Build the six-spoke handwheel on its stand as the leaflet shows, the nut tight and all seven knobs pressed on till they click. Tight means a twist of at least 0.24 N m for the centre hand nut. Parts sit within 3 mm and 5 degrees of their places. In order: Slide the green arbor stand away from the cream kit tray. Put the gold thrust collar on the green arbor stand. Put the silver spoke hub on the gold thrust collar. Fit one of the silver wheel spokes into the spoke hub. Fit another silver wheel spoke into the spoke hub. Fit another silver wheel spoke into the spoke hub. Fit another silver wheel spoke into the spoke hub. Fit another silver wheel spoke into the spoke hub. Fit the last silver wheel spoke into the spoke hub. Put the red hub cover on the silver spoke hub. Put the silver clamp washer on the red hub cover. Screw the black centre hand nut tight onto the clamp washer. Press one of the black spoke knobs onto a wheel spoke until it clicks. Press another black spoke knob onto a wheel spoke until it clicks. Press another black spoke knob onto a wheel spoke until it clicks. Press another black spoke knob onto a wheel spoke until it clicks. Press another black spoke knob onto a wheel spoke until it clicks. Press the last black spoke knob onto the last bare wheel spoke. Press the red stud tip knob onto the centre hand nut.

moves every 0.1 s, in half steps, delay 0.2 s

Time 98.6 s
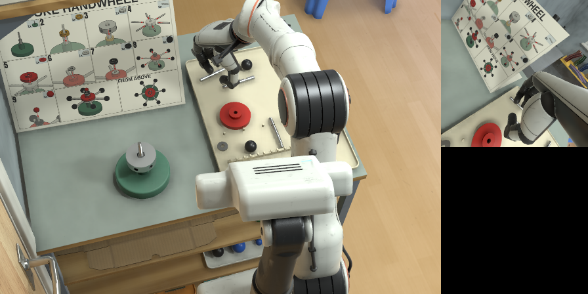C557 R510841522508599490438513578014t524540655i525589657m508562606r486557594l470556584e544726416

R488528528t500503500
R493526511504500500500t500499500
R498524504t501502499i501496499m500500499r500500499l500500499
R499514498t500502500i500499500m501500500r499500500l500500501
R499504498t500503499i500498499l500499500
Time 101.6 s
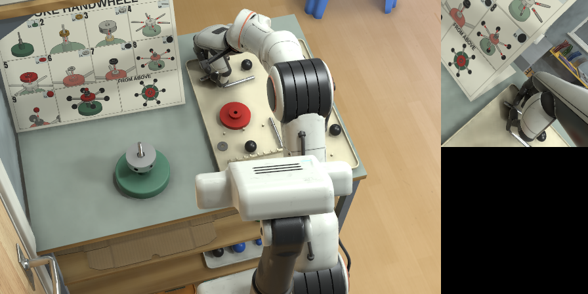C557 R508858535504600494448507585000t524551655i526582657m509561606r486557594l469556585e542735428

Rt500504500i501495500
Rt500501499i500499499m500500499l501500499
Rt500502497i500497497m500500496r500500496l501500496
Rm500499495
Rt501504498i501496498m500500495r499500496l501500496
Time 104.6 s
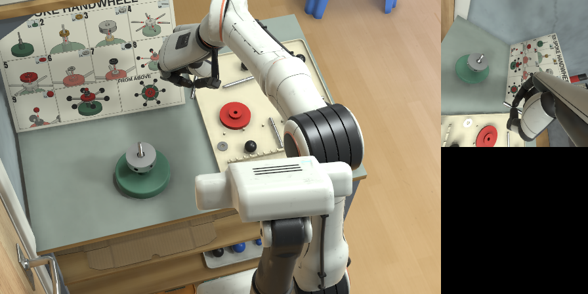C557 R495817494527595518405522522000t525553654i527578656m509564592r485560581l469558574e545715388

R425492423495432484500
R424502426494434485500
R416516431491432484500
R412528441489434485500
R405550449488436484500
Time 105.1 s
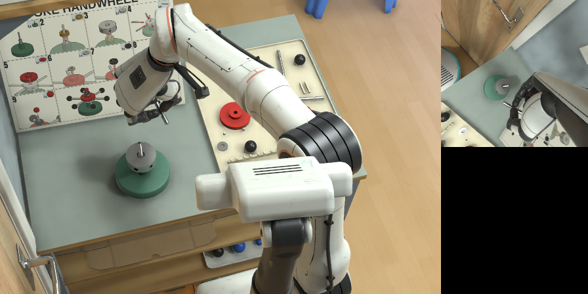C557 R476813472524590535416538462000t525554654i527578657m509564592r485560581l469558574e542715385

R408566461485440483500
R424574477485452486500
R446572490487466489500
R469562495491478493500
R487546498496490498500
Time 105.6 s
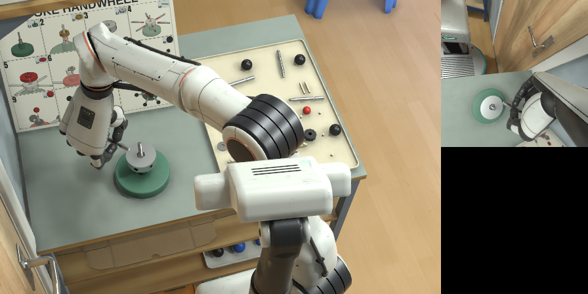C557 R451827461518591538457542420000t525554654i527578657m509564592r485560581l469558574e522723399

R499530498
R502522499
R502512499499500503500
hold
hold
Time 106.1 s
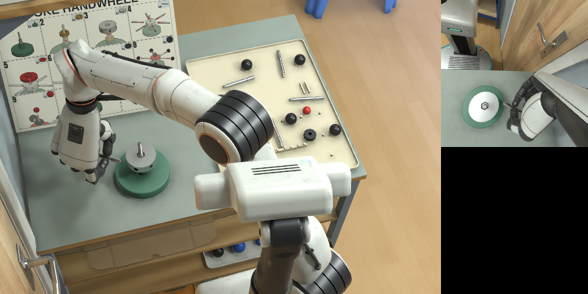C557 R447840460518592536467540414000t525554654i527578657m509564592r485560581l469558574e513729405

hold
hold
hold
R504498500
hold
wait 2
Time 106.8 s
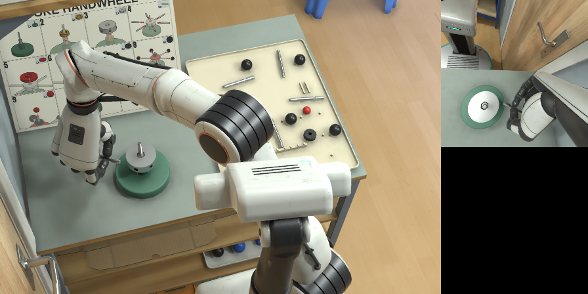C557 R447840460517592535467539414000t525554654i527578657m509564592r485560581l469558574e513729405

R513498502
R521496504499502498500
R521496504
R513498502
R508498502
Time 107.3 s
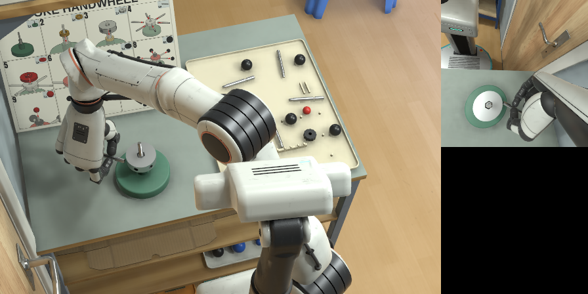C557 R449840461518592535466539414000t525554654i527578657m509564592r485560581l469558574e514728405

R505498504
R503498505
R502498503500498500500
R503498498500486500500
R504498491502470499500
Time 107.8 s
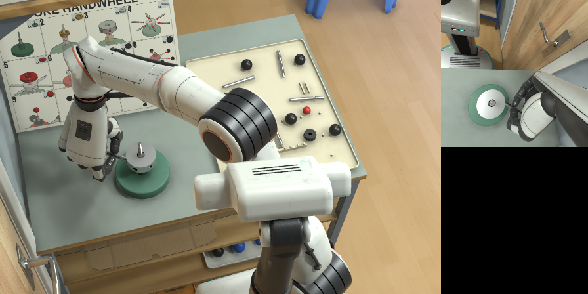C557 R450840462518592535466539414000t525554654i527578656m509564592r485560581l469558574e515729405

R504498486502464499500
R505498485500464500500
R508498486500464500500
R509496488500464500500
R508496486499464498500
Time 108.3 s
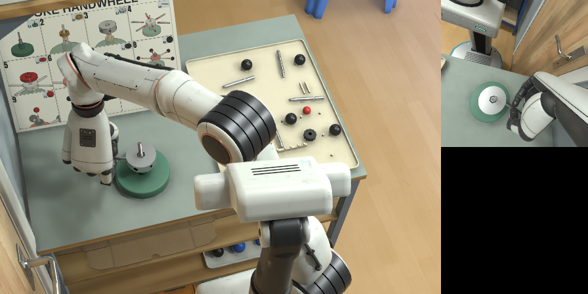C557 R450840460508592539492539408000t525553654i527578656m509564592r485560581l469558574e514728404

R511498487499468498500
R512498493500482500500
R513498499
R515498503
R515498503499502498500
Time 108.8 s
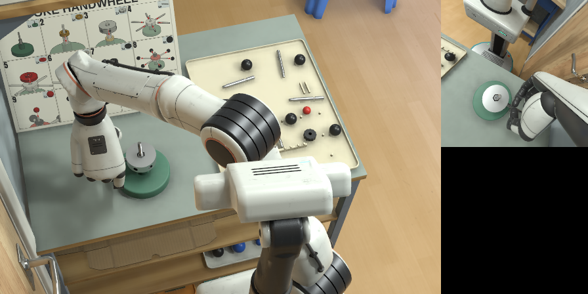C557 R452840458497592540516540410000t525554654i527578656m509564592r485560581l469558574e516726401

R515498503
R513498502
R509498499
hold
R504498500
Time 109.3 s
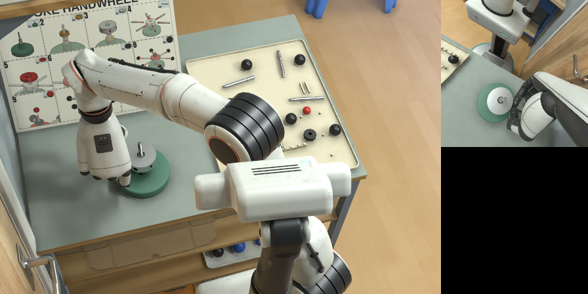C557 R455840459498592539516539409000t524553654i527578657m509564592r485560581l469558574e517726401

hold
Rt501503499i500497499
Rt501501500i500499500
Rt500499500i500501500
Rt500498500i500501500
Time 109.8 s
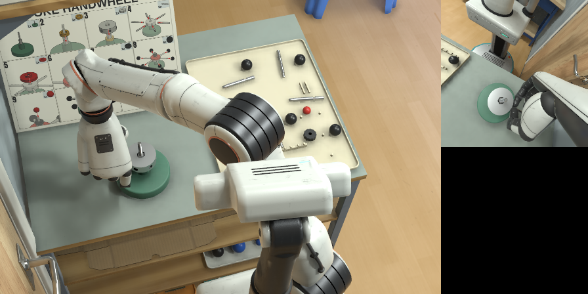C557 R455840459498592539516539409000t524554654i526578657m509564592r485560581l469558574e517726401

Rt500497500i500502500
Rt500497500i500503500
Rt500495500i499507500m500499502r500499502l500499502
Rt500495500i499507500m500499507l500500504
Rm500500508r500498509l500500505
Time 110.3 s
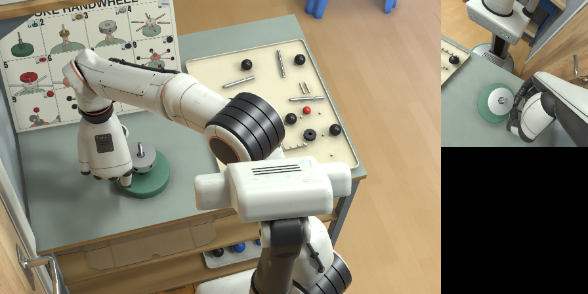C557 R455840459498592539516539409001t524550654i526581657m509564592r485560581l469558574e517725401

Rm500500508l500500504
Rm500499506r500499506l501497505
Rm500499505r500500503l501498504
Rr500500503l501499503
Rl501500502
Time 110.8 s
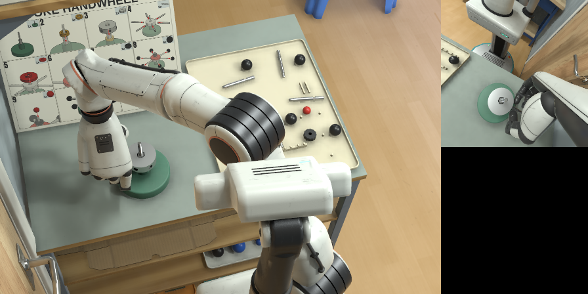C557 R455840459498592539516539409008t524546654i525588657m509562603r486557591l469556582e517726401

R503496498
hold
R500490496501502502500
R493460483503508501500
R491426473505518497500
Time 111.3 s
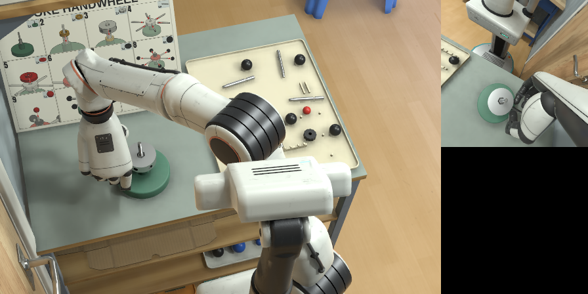C557 R455840458498592539516539409008t524546655i525588657m509562605r486557594l470556584e517725401

R500416484508542493500
R510430506510562489500
R520448523510570489500
R527464530509572488500
R532476535506572487500
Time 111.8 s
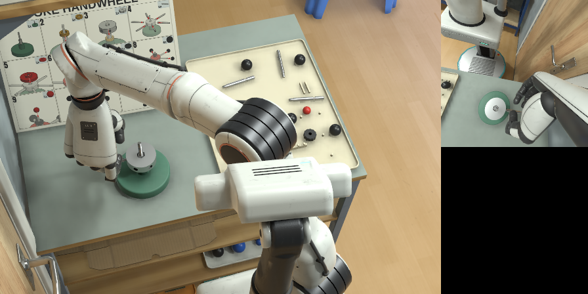C557 R456822457518589543485545412008t524546655i525588657m509562605r486557594l470556584e521722396

R532486539506572487500
R530490540506572487500
R529494541505570485500
R530498540505570485500
R532500539505570485500
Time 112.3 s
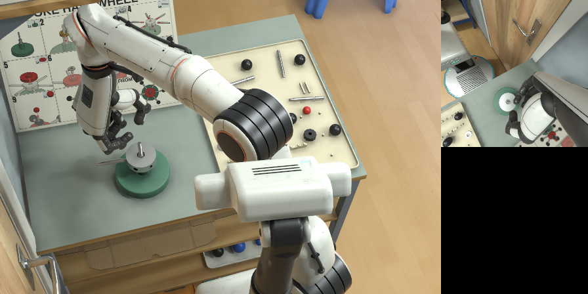C557 R466816466553582521438555444008t524546655i525588657m509562605r486557594l470556584e520725402

R532500539505570485500
R530502540505570485500
R530504540505570485500
R532504539505570485500
R535504540504570484500
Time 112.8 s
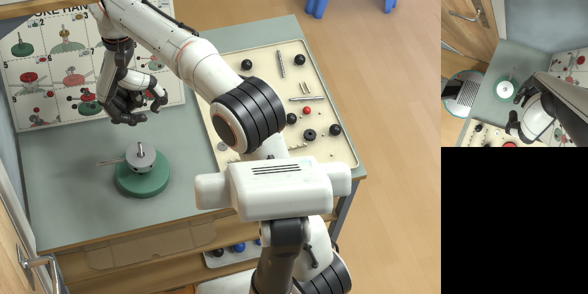C557 R474817475566573481425566495008t524546655i525588657m509562605r486557594l470556584e519730412

R534504538504570484500
R535506535504568484500
R536506534505570481500
R537506532505568481500
R534508531504564484500
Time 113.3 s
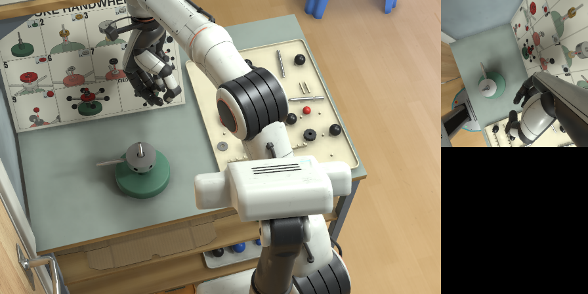C557 R482818483550564442450576542008t524546655i525588657m509562605r486557594l470556584e521735422

R522504517501538490500
hold
R501498497502498499500
R501498497502498499500
hold
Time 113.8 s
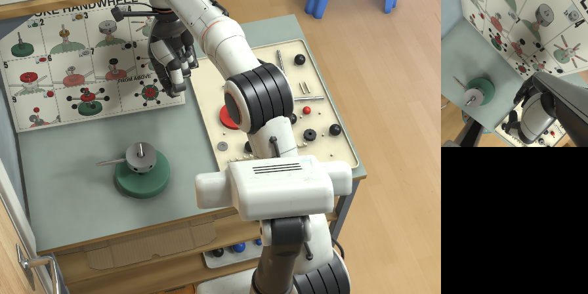C557 R487819488531561427478579557008t524546655i525588657m509562605r486557594l470556584e524738426

R504500500499504498500
R519504512502530492500
R533508525503556485500
R541508530502568480500
R540510528503570477500
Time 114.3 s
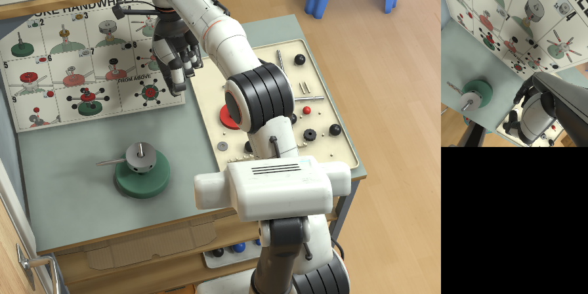C557 R488820490522561424491579561008t524546655i525588657m509562605r486557594l470556584e525738427

R536508525503570477500
R537510527503568477500
R539510526504566475500
R538510524504566475500
R538508524504566475500
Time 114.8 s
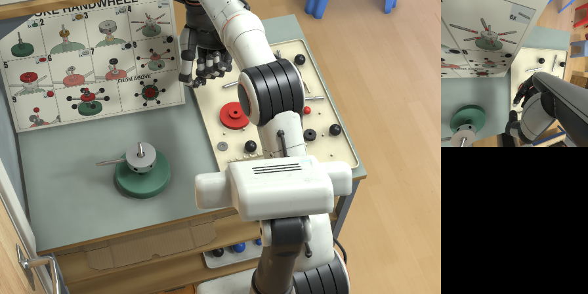C557 R496823498482563424547573549008t524546655i525588657m509562605r486557594l470556584e530740431

R538508524503566473500
R535510524503566470500
R534512522505566469500
R535514524505566469500
R534516526506564471500
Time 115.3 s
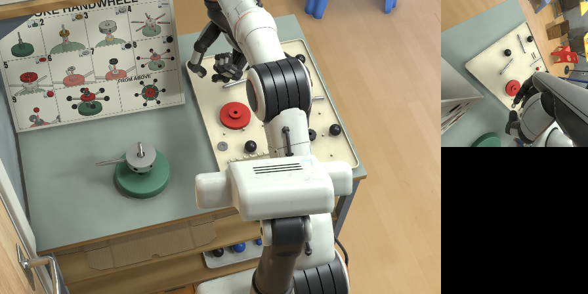C557 R504827507456574448583555508008t524546655i525588657m509562605r486557594l470556584e534742434

R531518526506562471500
R532520523507564468500
R531520526507564468500
R530522527509566467500
R531526528509564467500
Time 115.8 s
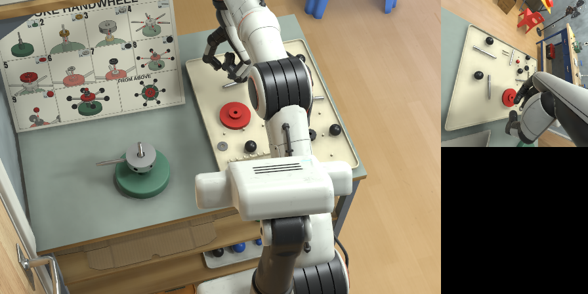C557 R513833516458589482584530455008t524546655i525588657m509562605r486557594l470556584e535746438

R531528528509562467500
R532534530511562468500
R528540528511558471500
R521540520508538482500
R512540512504516491500
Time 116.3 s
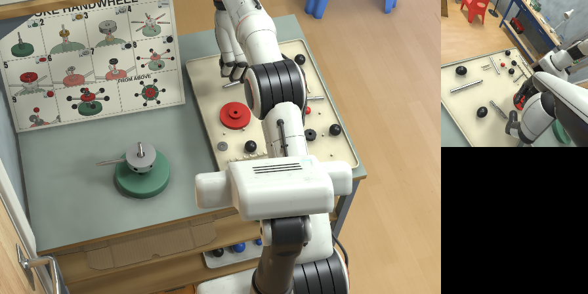C557 R523842527486599509549515414008t524546655i525588657m509562605r486557594l470556584e534756446

R505534504503504498500
R503528501
R503512498
R501502497
R501496497500500500500
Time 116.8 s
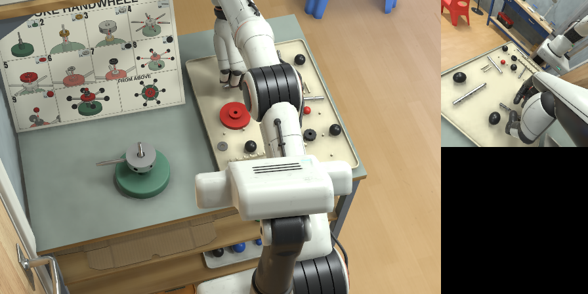C557 R526852530495599513539514409008t524546655i525588657m509562605r486557594l470556584e534764450

R501498497
hold
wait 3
R499498498
hold
hold
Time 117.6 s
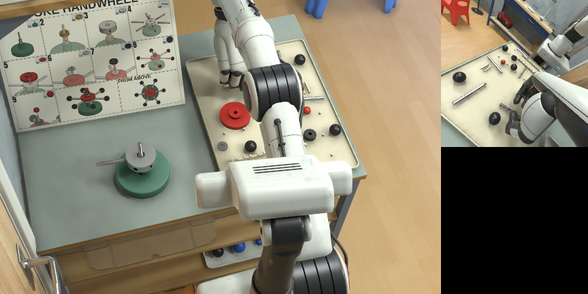C557 R526852529495599513539514409008t524546655i525588657m509562605r486557594l470556584e534764450

hold
R501516497
R500530500
R500530500
R500516500
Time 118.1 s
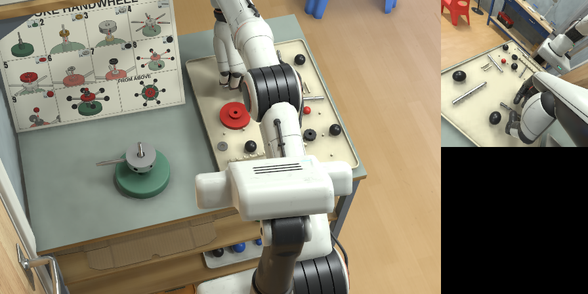C557 R526854529495599513539514409008t524546655i525588657m509562605r486557594l470556584e534764450

R501506497
hold
R502500499i499500500
hold
Rt500503500i500497500
Rt500505500i500495500
hold
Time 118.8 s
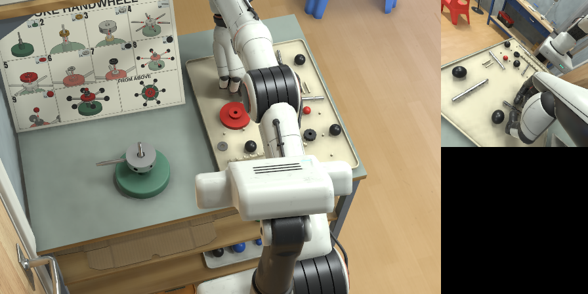C557 R526858530495599513539514409008t524546655i525587656m509562605r486557594l470556584e533767451

Rt500503500i501495500
Rt500502500i501495500
Rt500503500i501495500
Rt500503500i500495500
Rt500504500i500495500
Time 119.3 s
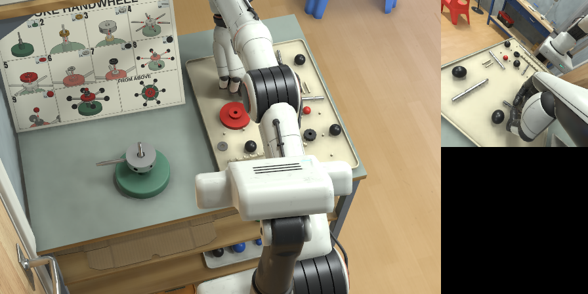C557 R526858530495599513539514409000t524551655i526581657m509562605r486557594l470556584e533767451

Rt500500499i500499499
Rt501502498i501498498m499500497r500500497l500500498
Rt501503498i501497498m500499495r500500496l501500496
Rt500504498m500500495r500500496l501501496
Rt500504498m500500495r500500496l501501496
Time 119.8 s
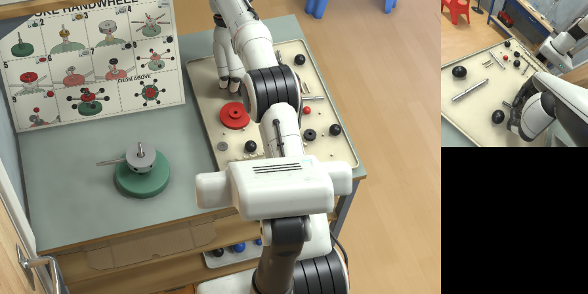C557 R526858530495599513539514409000t524552655i526577656m509562604r486557593l470556584e533767451

Rm500500495r500500496l501501497
Ri500496498m500500496r500501496l500501497
Rm500500496r500501496l500501497
hold
Rm500501497r500501497l500501497
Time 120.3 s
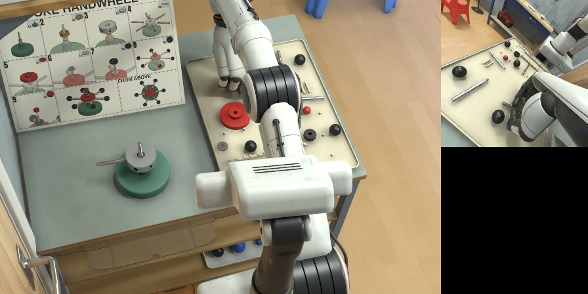C557 R526858530495599513539514409000t524552654i526577657m509562596r486557586l470557578e533767451

hold
Rm500501498r500502498
hold
hold
R501490497
R502480499
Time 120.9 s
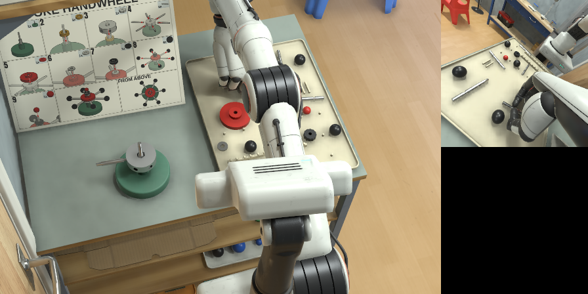C557 R526858530495599513539514409000t524552654i526577657m509563591r486559582l469559574e533767451

R500464500
R499458498
R501470497
R501490497
hold
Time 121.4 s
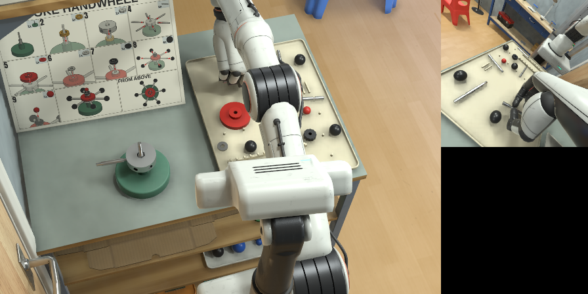C557 R525851530494599513539514409000t524552654i526577657m509563591r486560581l469559574e534765450

hold
R490468476499494498500
R477438449498486497500
R461434421497478495500
R451454401493470492500
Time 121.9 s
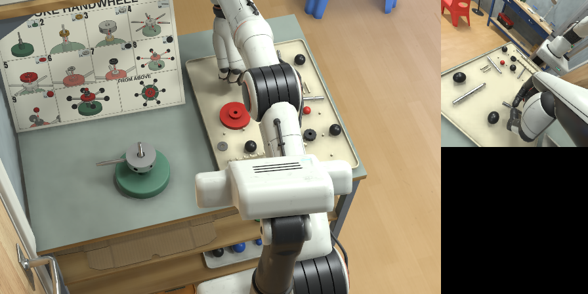C557 R525848528495599512541513410000t524552654i526577657m509563591r486560581l469559574e533762449

R445466391490464492500
R445472386490460492500
R445480386493456492500
R441484384493454492500
R441486384494452494500
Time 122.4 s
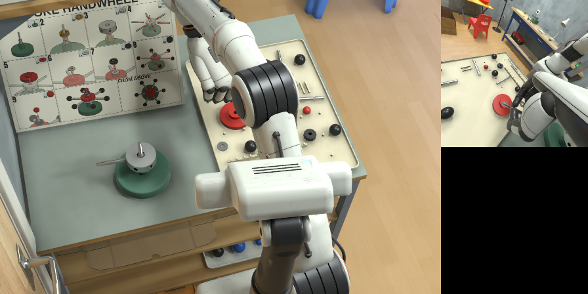C557 R512836503497600508566507425000t524552654i526577657m509563591r486560581l469559574e527738428

R445490386495450496500
R445492386497450495500
R443496387498450497500
R441500388497448499500
R442502393497450499500
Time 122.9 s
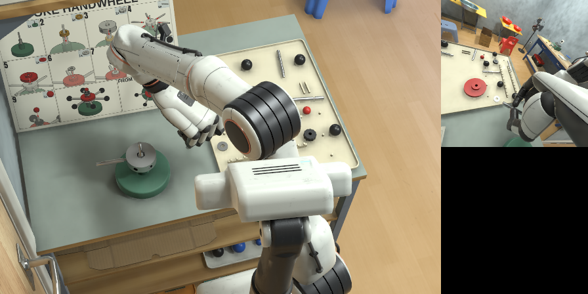C557 R496834471500600505593502464000t524552654i526577657m509563591r486560581l469559574e524724404

R447506406497456499500
R458508425497464499500
R470514453497478499500
R478518478496490500500
R488520500497496502500
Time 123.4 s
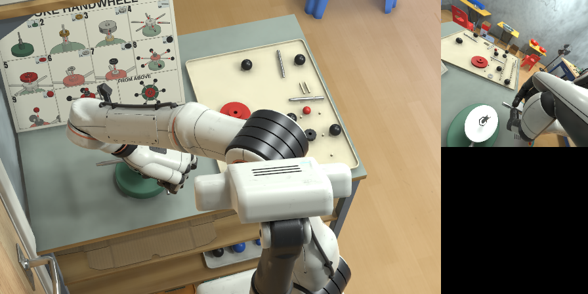C557 R481835444500600505600500507000t524552654i526577657m509563591r486560581l469559574e525719387

R495518512
R501510509
hold
hold
hold
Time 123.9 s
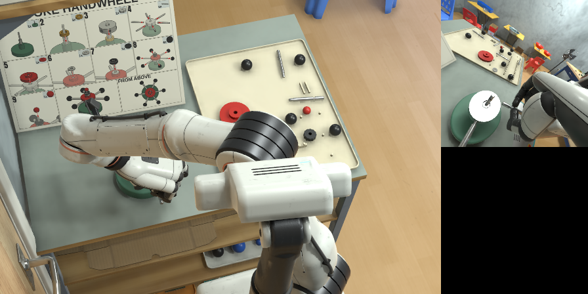C557 R477840443500600504599500512000t524552654i526577657m509563591r486560581l469559574e521720388

hold
R503498501
R504498502
hold
hold
hold
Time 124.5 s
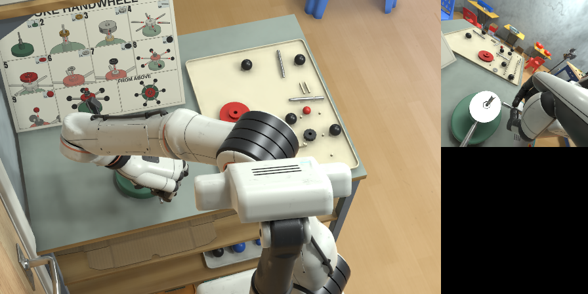C557 R477840443499600504599500512000t524552654i526577657m509563591r486560581l469559574e521720388

R495498503504504500500
R490498506507508500500
R490498506505506501500
R494498506
R497498502
R497498499
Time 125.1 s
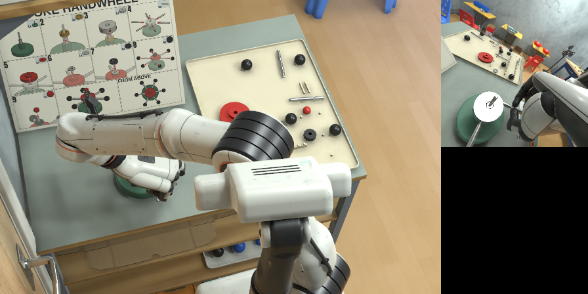C557 R475840445499600507600500508000t524552654i526577657m509563591r486560581l469559574e520721389

R496498498
R496500498500498500500
R502500499500484500500
R508500502500470500500
R512498505501464502500
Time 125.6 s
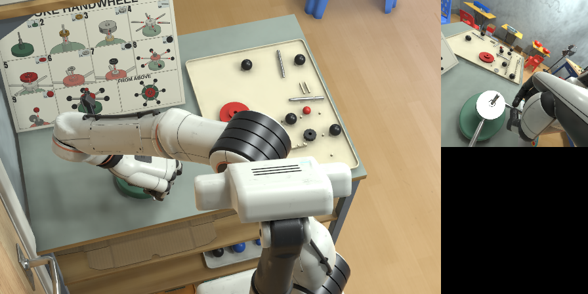C557 R473840445499600507600500509000t524552654i526577657m509563591r486560581l469559574e519722389

R513498506500464500500
R511498507500464500500
R511498510500464500500
R511498510500464500500
R511496510501468502500
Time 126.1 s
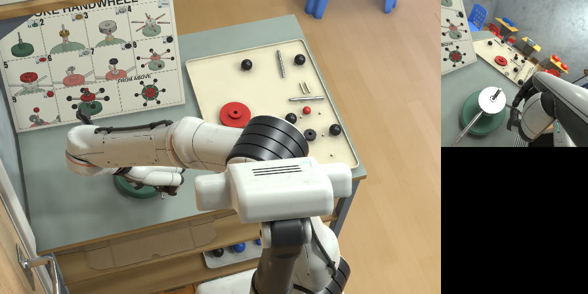C557 R475840446497600506592500540000t524552654i526577657m509563591r486560581l469559574e525718385

R504496511503480501500
R499498510502492499500
R494500510t502504499r499501500
R495500512
R494498510
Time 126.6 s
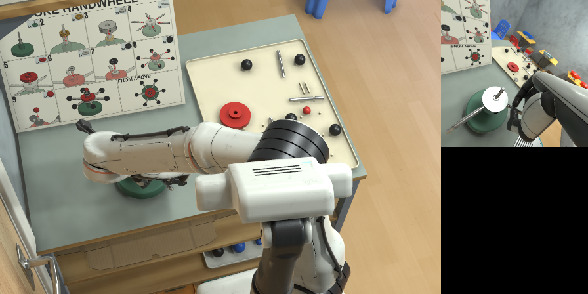C557 R476840449495600506580500561000t524552654i526577657m509563591r486560581l469559574e531716382

R495500508
R498500504
hold
hold
hold
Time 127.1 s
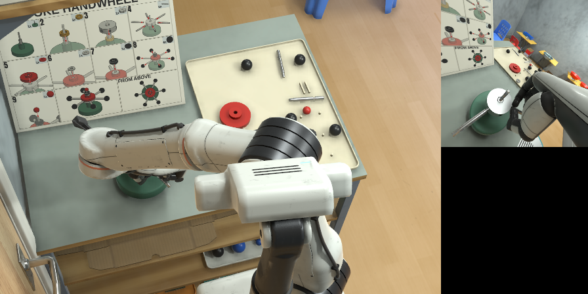C557 R475840451496600506580500560000t524553655i526577657m509563591r485560582l469559574e529717383

Rt500502499i500498499
Rt500499500i500499500
R503498501i500501500
Rt500498500i500502500
R503500501t500497500i499503500
Rt500497500i499503500
